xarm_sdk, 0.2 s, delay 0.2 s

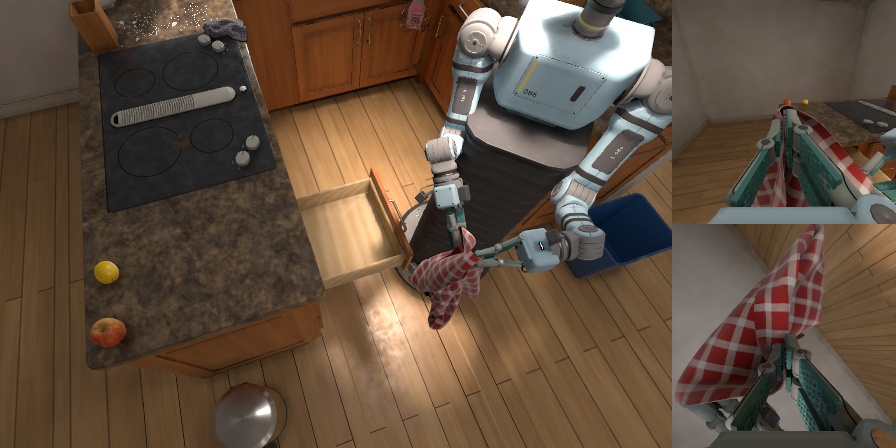R 452 -51 1116, 63 57 -53, -73 20 -65, 2. L 530 -5 1222, 57 -82 -7, -82 -57 -1, 3. Camera 923 -159 1970, -39 -20 -90, -45 89 0
right.set_servo_cartesian([452.0, -50.8, 1115.8, -129.3, 33.0, -71.7])
right.set_gripper_position(12)
left.set_servo_cartesian([530.1, -5.1, 1222.1, -175.5, -86.0, -59.5])
left.set_gripper_position(24)

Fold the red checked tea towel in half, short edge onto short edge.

right.set_servo_cartesian([451.9, -50.9, 1115.8, -129.3, 33.0, -71.7])
right.set_gripper_position(282)
left.set_servo_cartesian([530.0, -5.0, 1222.3, -175.5, -86.0, -59.4])
left.set_gripper_position(0)
